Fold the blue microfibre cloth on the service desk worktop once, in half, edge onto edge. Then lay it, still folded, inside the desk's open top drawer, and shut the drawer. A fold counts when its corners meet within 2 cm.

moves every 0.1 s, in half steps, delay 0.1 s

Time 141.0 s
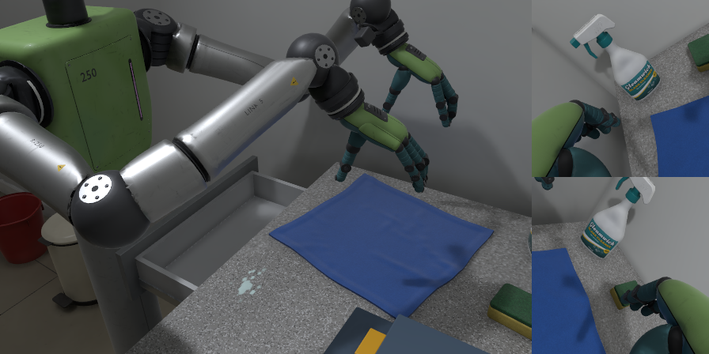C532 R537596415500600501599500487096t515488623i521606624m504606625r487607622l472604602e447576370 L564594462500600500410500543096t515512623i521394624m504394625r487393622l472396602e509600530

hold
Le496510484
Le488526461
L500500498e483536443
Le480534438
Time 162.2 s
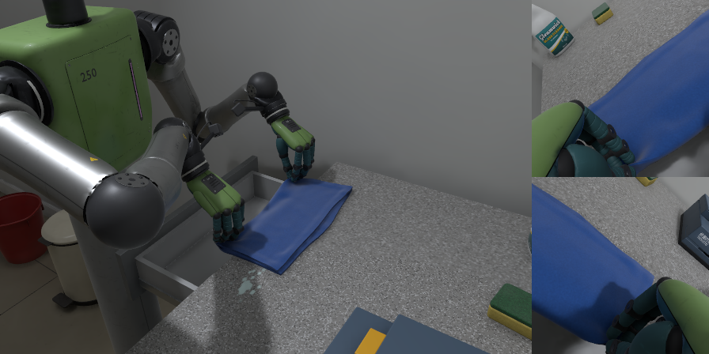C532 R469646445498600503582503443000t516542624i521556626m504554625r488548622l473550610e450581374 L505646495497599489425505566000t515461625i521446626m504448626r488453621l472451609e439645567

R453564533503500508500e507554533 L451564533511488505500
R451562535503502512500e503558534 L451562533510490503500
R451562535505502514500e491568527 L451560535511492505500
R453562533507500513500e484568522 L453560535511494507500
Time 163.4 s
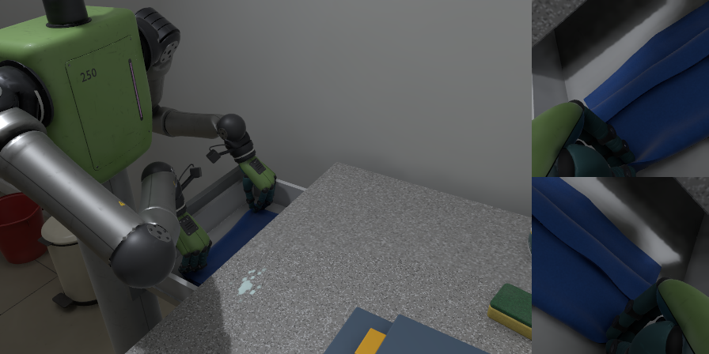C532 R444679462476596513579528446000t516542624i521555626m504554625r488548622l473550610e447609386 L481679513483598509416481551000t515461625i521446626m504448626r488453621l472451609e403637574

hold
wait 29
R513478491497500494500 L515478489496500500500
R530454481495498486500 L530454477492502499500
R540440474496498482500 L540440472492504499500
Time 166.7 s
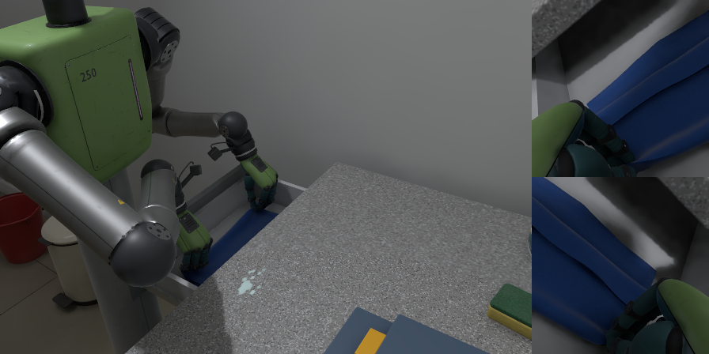C532 R446676461479597512580524445000t516544624i521552625m504555625r488548622l473550610e447608386 L483676511484598507416483552000t515461625i521446626m504448626r488453621l472451609e404638573

R544434472496500482500e514448479 L543436470492504499500
R544432472494500484500e514444479 L545434468492502499500
R545432470495498486500e510444477 L547432467494500497500e581528466
R547434467495500488500e503444474 L547432465496500496500
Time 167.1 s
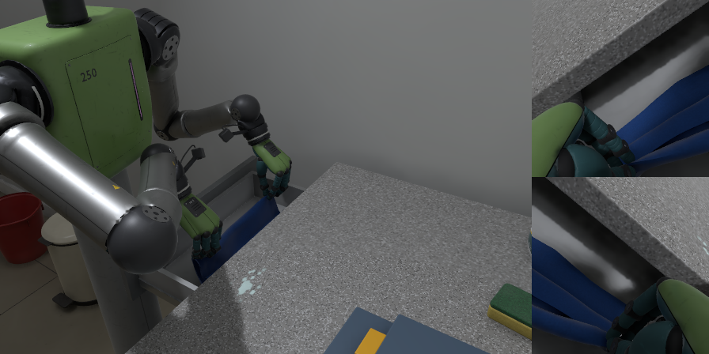C532 R456662455491599509583512446000t516544624i521553625m504555625r488548622l473550610e450598381 L492662505485599501417487555000t515461625i521446626m504448626r488453621l472451609e419643570

R547434467495502490500e502444474 L547434465495500494500
R545434470495502492500 L547436467497498494500
R541436470495502494500 L543436470497498494500
R536444474496502496500e500436484 L536444474497498494500
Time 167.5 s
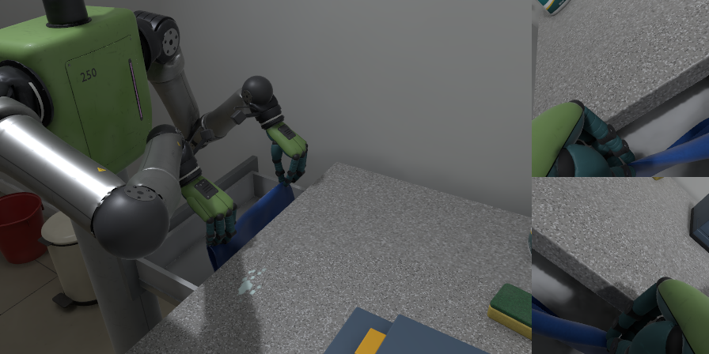C532 R467648447498600505583505444000t516544624i521553625m504555625r488548622l473550610e450586375 L503647497489599498416492554000t515461625i521446626m504448626r488453621l472451609e439647562

R526456481496500498500e507430493 L524456482499498494500
R513476491e504456500 L513476491
R504492498
hold
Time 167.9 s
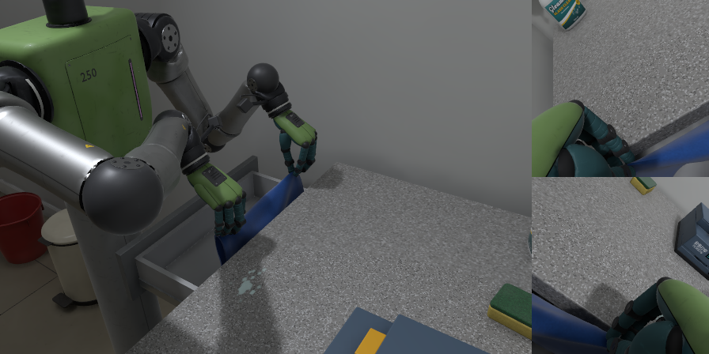C532 R471640444499600503583502444000t516544624i521553625m504555625r488548622l473550610e450574373 L507640494492600498416495553000t515461625i521446626m504448626r488453621l472451609e451647556

R500500500
hold
hold
hold
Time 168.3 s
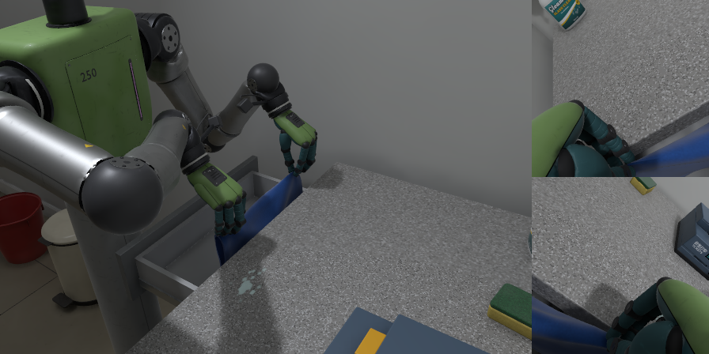C532 R471640444499600503583502444000t516544624i521553625m504555625r488548622l473550610e450573373 L507640494492600498416495554000t515461625i521446626m504448626r488453621l472451609e451647556

hold
hold
hold
hold
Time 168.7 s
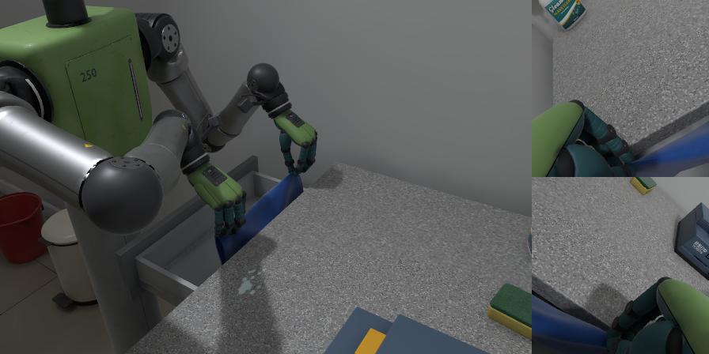C532 R471640444499600503583502444000t516544624i521553625m504555625r488548622l473550610e450574373 L507640494492600498416495554000t515461625i521446626m504448626r488453621l472451609e451647556

hold
hold
hold
hold
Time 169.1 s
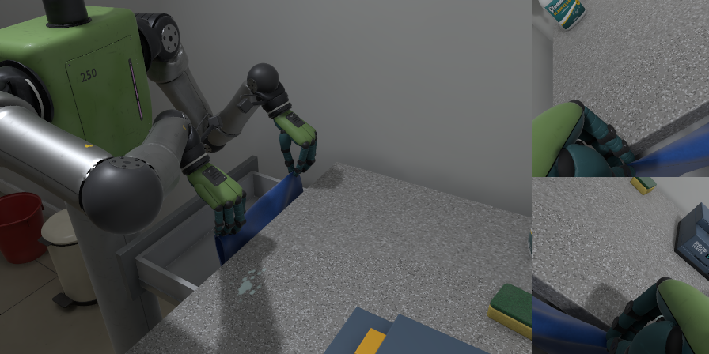C532 R471640444499600503583502444000t516544624i521553625m504555625r488548622l473550610e450574373 L507640494492600498416495554000t515461625i521446626m504448626r488453621l472451609e451647556

hold
hold
hold
hold
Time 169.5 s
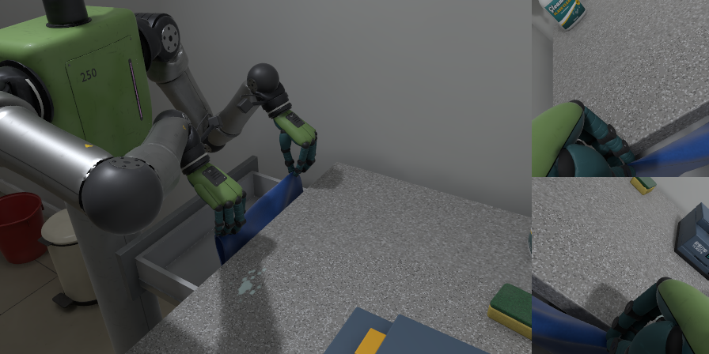C532 R471640444499600503583502444000t516544624i521553625m504555625r488548622l473550610e450574373 L507640494492600498416495554000t515461625i521446626m504448626r488453621l472451609e451647556

hold
hold
hold
hold
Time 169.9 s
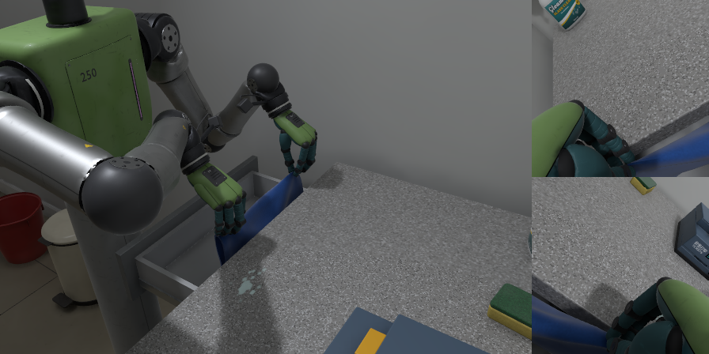C532 R471640444499600503583502444000t516544624i521553625m504555625r488548622l473550610e450574373 L507640494492600498416495554000t515461625i521446626m504448626r488453621l472451609e451647556

hold
hold
hold
hold
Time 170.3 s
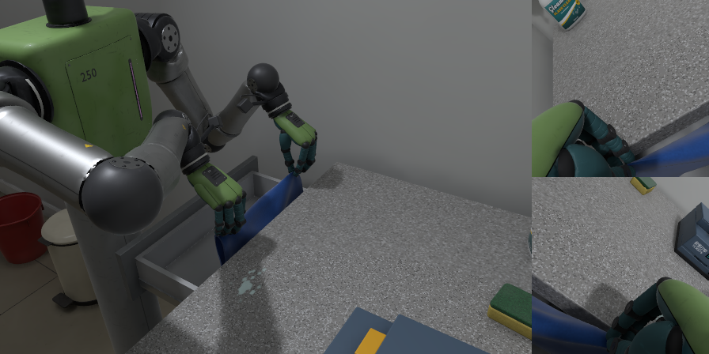C532 R471640444499600503583502444000t516544624i521553625m504555625r488548622l473550610e450574373 L507640494492600498416495554000t515461625i521446626m504448626r488453621l472451609e451647556

hold
hold
hold
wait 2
R496524502500502498500 L496522502500500498500
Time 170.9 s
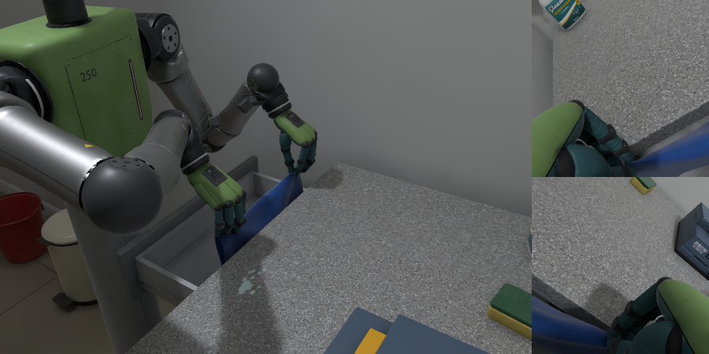C532 R471640444499600503583502444000t516544624i521553625m504555625r488548622l473550610e450574373 L507640494492600498416495554000t515461625i521446626m504448626r488453621l472451609e451647556

R491546507 L489546507
R479556514498502500500 L477556516
R468556523e515544533 L468556523498500502500
R460554528500502504500e513544535 L460554528498502504500
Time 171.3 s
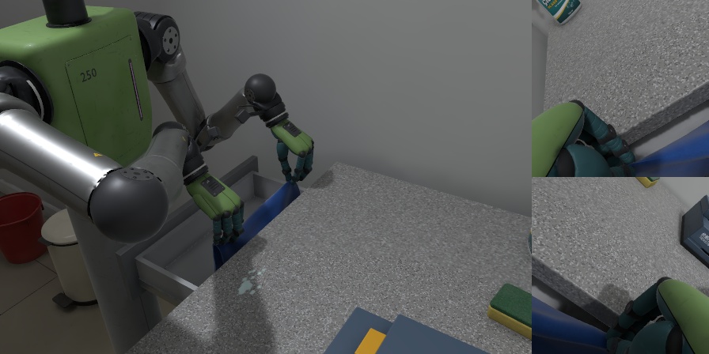C532 R469648445499600502582502443000t516544624i521553625m504555625r488548622l473550610e451580376 L505648495493600498416495554000t515461625i521446626m504448626r488453621l472451609e441647561

R459552530503502506500e509548533 L457550530500502504500
R459552530503502510500e503550530 L457550530502500504500
R459552530505502512500e498550526 L459552530504498504500
R460554528507502513500e494546521 L459554530506498503500
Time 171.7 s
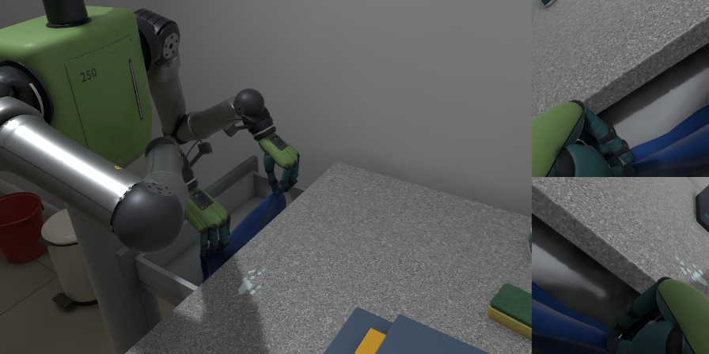C532 R460660452495600504581506442000t516544624i521553625m504555625r488548622l473550610e453590383 L496659502490599498416493554000t515461625i521446626m504448626r488453621l472451609e424645568

R460554528507500513500e492544517 L459554530507498505500
R460556528507500513500e489544515 L461556530509498505500
R462554526507500513500e487540513 L462556528508498503500
R466550521507498515500e487534507 L466550523508498503500
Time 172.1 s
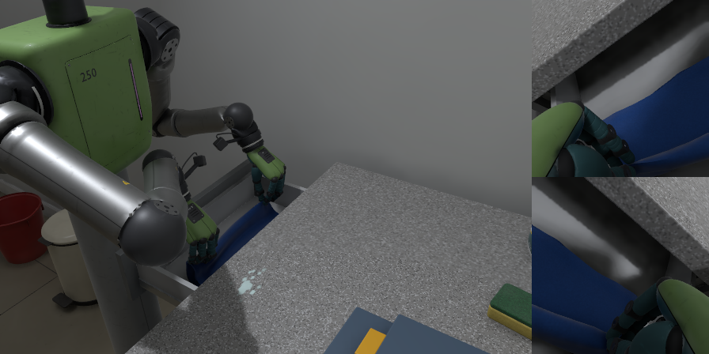C532 R451671458485599509580517442000t516544624i521553625m504555625r488548622l473550610e452600387 L487671509487599503416487552000t515461625i521446626m504448626r488453621l472451609e410640573

R474540519507496513500e488526503 L472540521509498505500
R485524509505498508500e492514501 L485522511506500503500
hold
L500500500
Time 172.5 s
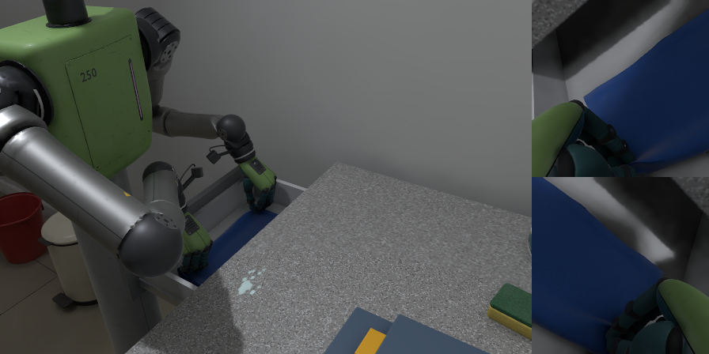C532 R445680462476596513579527444000t516544624i521553625m504555625r488548622l473550610e450606388 L481679513484598508416482551000t515461625i521446626m504448626r488453621l472451609e403637574

hold
hold
L500500500
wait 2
R498492502502500502500 L498494502502498504500
R496480504504500504500 L496482502505498508500
R493474507507498505500 L494474505505500510500
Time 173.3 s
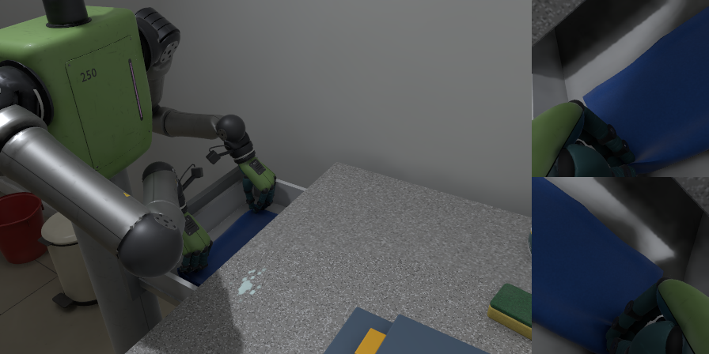C532 R445679462476596514578527444000t516544624i521553625m504555625r488548622l473550610e449606388 L481679513483598509416481550000t515461625i521446626m504448626r488453621l472451609e403637574

R491474507507498505500 L491474507505500510500
R489486507507498505500 L489486507505498510500
R489508507507498505500 L491506507505500508500
R492522505506496503500 L492522505505500506500
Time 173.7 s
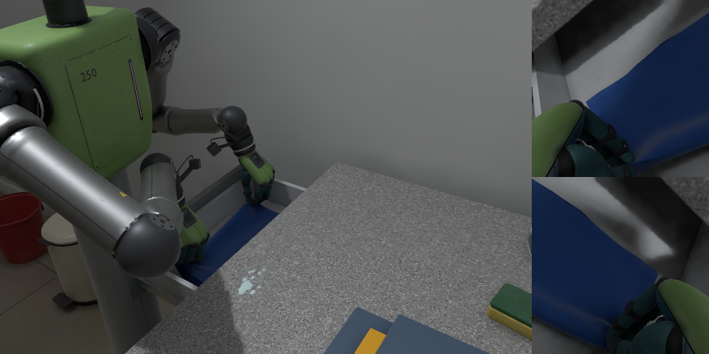C532 R443674464472594518578533447000t516544624i521553625m504555625r488548622l473550610e449605386 L479674515477596512417473549000t515461625i521446626m504448626r488453621l472451609e407638574

R496528500506496501500e474528484 L496530502504500504500
R498522498504496502500e472530485 L500522500504500502500
hold
hold
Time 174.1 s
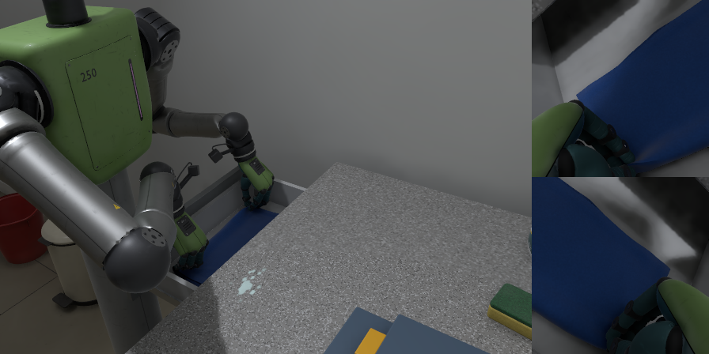C532 R441679464470593521579537450000t516544624i521553625m504555625r488548622l473550610e445609384 L478679515474595516418469548000t515461625i521446626m504448626r488453621l472451609e407638574

R500500500
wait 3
Rt501512494i499493496m500497498r500503500l499504500 Lt502481492i499510496m500503498r499496501l500497501
Rt499497499i500504499m500505500r500508500l498511501 Lt501496497i500498499m500494499r500492500l499490501
Rt499485501i500511500m500511500r500517500l498516500 Lt500510499i500488499m500488499r499482501l499484500
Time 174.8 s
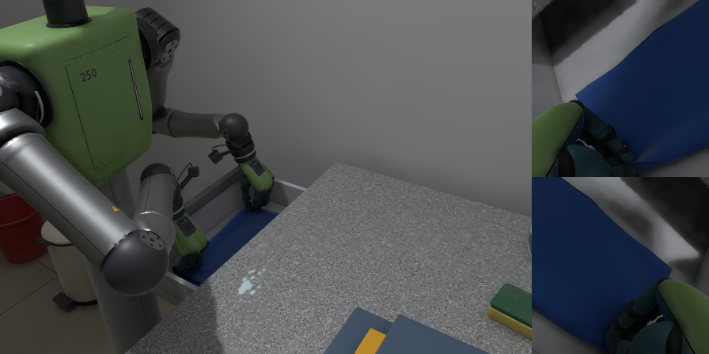C532 R441679464470593521579537451000t516544623i521553625m504555625r488549622l473550609e444610383 L478679515474595516418469548000t515461625i521446626m504448626r487452621l472450609e407639574

Rt499481502i500513501m500512501r500513500l500514500 Lt500513500i500486500m500487500r500486500l500484500
Rr500509500l501508499 Lt500514501i500487500m500489501r501491500l501490499
Rt500493500i500505500r500506500l502505499 Lt500506500i500495500m500495501r501494500l501494499
Rr500504500
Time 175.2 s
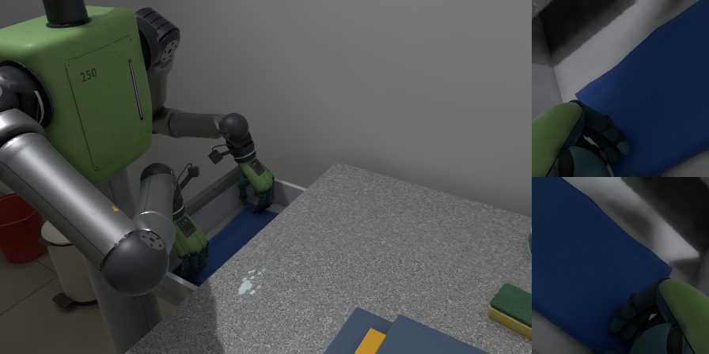C532 R441679464470593521579537451023t515528625i521566626m504567625r488564621l472567610e444610383 L478679515474595516418469548024t515473625i521433626m504434625r487436622l472433610e407639574

Li500501500
Rl500501500
hold
hold
R500476498498500498500 L498478502484504502500
